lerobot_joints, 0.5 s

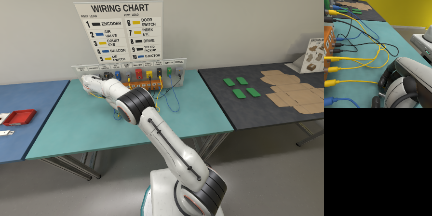R joints -40 51 60 -63 115 139, 635 304 855, 38 -10 -92, -55 -82 -14, 15, tips 25 41 154, 24 92 156, 9 61 106, -14 57 94, -30 56 85. Torso joints 439. Base. Head -8 49. Camera 19 148 1503, 65 -9 -75, -14 -99 0
{"j1.pos": -40.2, "j2.pos": 51.2, "j3.pos": 60.1, "j4.pos": -63.1, "j5.pos": 114.6, "j6.pos": 138.8, "grip.pos": 11, "thumb_x.pos": 24.5, "thumb_y.pos": 40.9, "thumb_z.pos": 154.3, "index_x.pos": 24.4, "index_y.pos": 92.2, "index_z.pos": 156.1, "middle_x.pos": 8.9, "middle_y.pos": 61.5, "middle_z.pos": 105.7, "ring_x.pos": -13.9, "ring_y.pos": 57.1, "ring_z.pos": 93.8, "little_x.pos": -30.0, "little_y.pos": 55.7, "little_z.pos": 84.9, "t1.pos": 438.7, "forward.pos": 0.0, "left.pos": 0.0, "turn_left.pos": 0.0, "pan.pos": -7.8, "tilt.pos": 48.6}

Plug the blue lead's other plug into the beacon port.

{"j1.pos": -40.8, "j2.pos": 50.9, "j3.pos": 60.6, "j4.pos": -62.9, "j5.pos": 114.7, "j6.pos": 139.3, "grip.pos": 11, "thumb_x.pos": 24.5, "thumb_y.pos": 41.0, "thumb_z.pos": 155.3, "index_x.pos": 23.7, "index_y.pos": 92.3, "index_z.pos": 156.4, "middle_x.pos": 8.9, "middle_y.pos": 61.5, "middle_z.pos": 105.9, "ring_x.pos": -13.9, "ring_y.pos": 57.9, "ring_z.pos": 93.2, "little_x.pos": -29.5, "little_y.pos": 55.9, "little_z.pos": 85.0, "t1.pos": 438.7, "forward.pos": -0.2, "left.pos": 0.0, "turn_left.pos": 0.0, "pan.pos": -7.6, "tilt.pos": 48.6}
